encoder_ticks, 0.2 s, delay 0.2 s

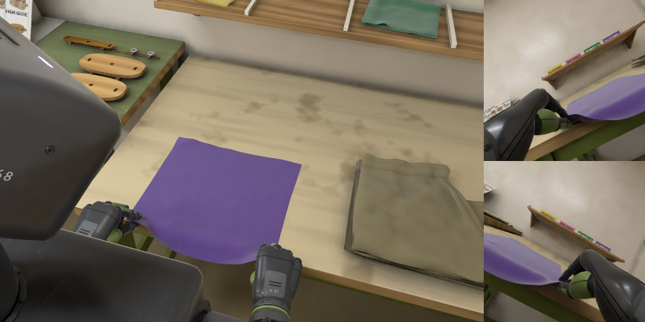R joints 19 54 -79 127 -63 -67 110, 392 -142 19, 73 19 -66, 67 0 74, 0, tips 15 39 126, 16 54 126, 6 45 63, -10 43 56, -22 42 51. L joints -3 44 -54 127 -65 -53 98, 392 124 21, 72 -20 -66, -67 -1 -74, 0, tips 15 -42 126, 17 -57 127, 6 -45 63, -10 -43 56, -22 -42 51. Torso joints 384. Base. Camera -74 -209 696, 71 18 -68, 28 -96 3
2259,2665,1145,3492,1336,1284,3295,0,15,39,126,16,54,126,6,45,63,-10,43,56,-22,42,51,2011,2553,1436,3492,1314,1444,3163,0,15,-42,126,17,-57,127,6,-45,63,-10,-43,56,-22,-42,51,384,0,0,2048

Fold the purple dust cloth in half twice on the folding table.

2364,2681,1191,3612,1703,1236,3116,0,16,54,121,18,41,122,6,45,63,-11,43,56,-21,41,51,2116,2552,1464,3607,1702,1306,2918,0,16,-58,121,18,-42,122,6,-45,63,-11,-43,55,-21,-42,51,384,0,0,2048
